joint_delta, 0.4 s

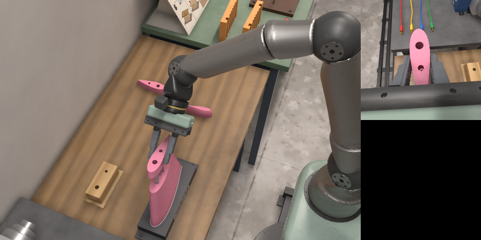R joints 18 18 21 111 49 62 64, 492 161 1069, 0 74 -67, 100 0 0, 30. Torso joints 508. Base. Camera 221 639 1985, 24 -53 -81, -92 -38 -2

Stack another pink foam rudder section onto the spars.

R499504500501501496496490
